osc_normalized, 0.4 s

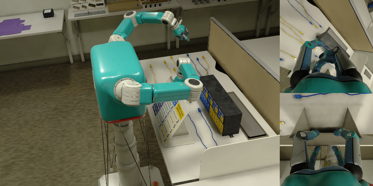R 373 44 956, -14 1 -99, -74 -67 10, 52, tips 0 -32 123, 34 0 123, 0 34 123, -34 0 123. L 531 342 1174, 64 0 -77, 77 0 64, 0, tips 0 -15 99, 18 0 123, 0 15 76, -18 0 123. Base. Camera -97 -1352 2014, 13 81 -58, 98 -21 -7

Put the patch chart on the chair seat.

[0.000, 0.000, 0.000, 0.000, 0.000, 0.000, 0.41, 0.000, 0.039, 0.000, -0.036, 0.000, 0.000, 0.000, -0.036, 0.000, 0.036, 0.000, 0.000, 0.000, 0.000, 0.000, 0.000, 0.000, 0.000, 1.00, 0.000, 0.000, 0.000, 0.000, 0.000, 0.000, 0.000, 0.000, 0.000, 0.000, 0.000, 0.000, 0.000, 0.000, 0.000]
